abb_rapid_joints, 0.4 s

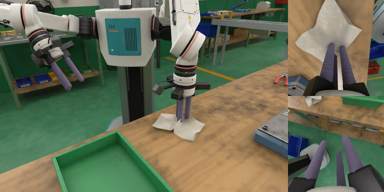R joints 113 45 76 103 101 65 108, 616 -40 948, 14 55 -82, 94 18 29, 50. L joints 147 4 -8 103 15 -50 -46, 591 327 835, 0 0 -100, -76 -65 0, 19. Torso joints 592. Camera 1143 314 1198, -87 -18 -46, -19 98 -3
T_ROB_R: MoveAbsJ [112.8,45.0,75.6,103.4,101.4,65.4,108.3], vmax, fine, tool0;
T_ROB_R: g_MoveTo 49.7;
T_ROB_L: MoveAbsJ [146.7,4.4,-8.5,102.9,14.7,-50.3,-46.5], vmax, fine, tool0;
T_ROB_L: g_MoveTo 18.7;
Set_torso [591.6];

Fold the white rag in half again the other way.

T_ROB_L: MoveAbsJ [146.2,4.4,-8.3,102.5,14.9,-50.5,-46.3], vmax, fine, tool0;
T_ROB_L: g_MoveTo 8.3;
